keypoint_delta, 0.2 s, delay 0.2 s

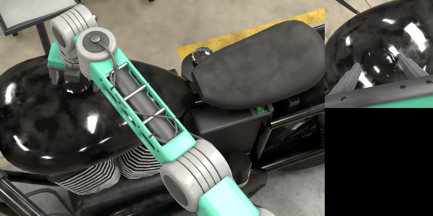R -226 1008 727, -16 97 20, 98 18 -10, 88. Camera 2087, -1 84 54, 100 2 0

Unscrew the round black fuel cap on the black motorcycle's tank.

R502501500541507495454491505
